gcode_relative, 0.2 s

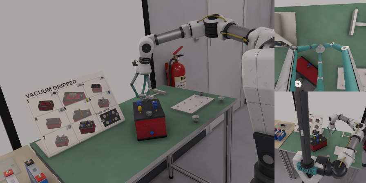R 694 -16 92, 24 6 -97, -47 -87 -17, 24, tips 0 -18 198, 16 10 199, -16 9 199. Base. Camera -188 721 517, 74 -59 -33, -66 -74 -13

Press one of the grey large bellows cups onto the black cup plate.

G91 G1 X-18.7 Y20.1 Z28.1 A1.0 B-3.3 C2.1 S9.3
M100 (thumb) 0.0 -1.9 0.0
M100 (index) 2.0 2.0 0.0
M100 (middle) -1.9 1.8 1.0
